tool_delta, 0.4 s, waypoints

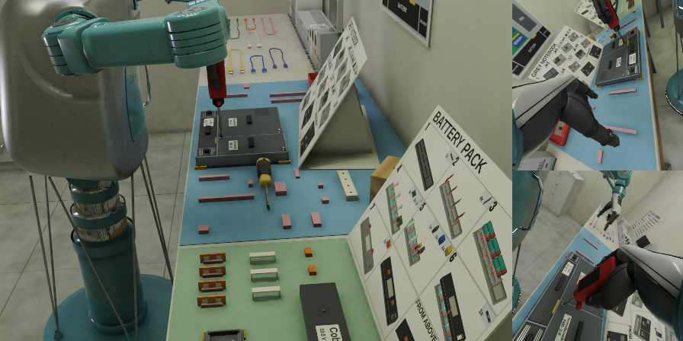R -120 438 1368, 1 100 10, 11 -10 99, 35, tips 8 15 123, 22 63 125, 5 67 126. L -156 456 1736, 0 100 0, -66 0 75, 61, tips 15 6 124, 15 -96 127, 6 -43 74. Base. Camera 624, -2 45 89, 100 5 0

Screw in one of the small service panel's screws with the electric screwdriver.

R500498498502501487485t521543486i498471486m500479491 L500500500500500500501i500496499m500500500 B500500500
